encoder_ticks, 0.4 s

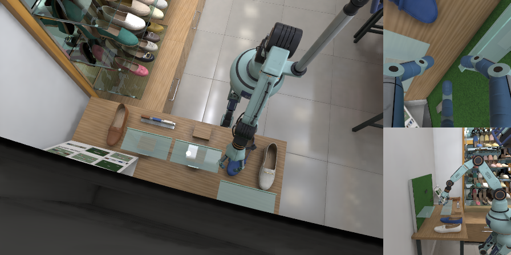R joints 8 20 108 5 20 -12, 554 -77 198, 42 -5 -90, 91 0 42, 47, tips 0 -32 146, 27 16 147, -27 16 146. Torso joints 280. Base. Camera 797 -191 1291, -33 -9 -94, -24 97 -1
2140,2272,3271,2104,2278,1916,47,0,-32,146,27,16,147,-27,16,146,280,0,0,2048

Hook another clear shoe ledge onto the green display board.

2299,2265,3348,2407,2264,1494,47,0,-31,146,27,17,146,-27,16,147,280,0,0,2048
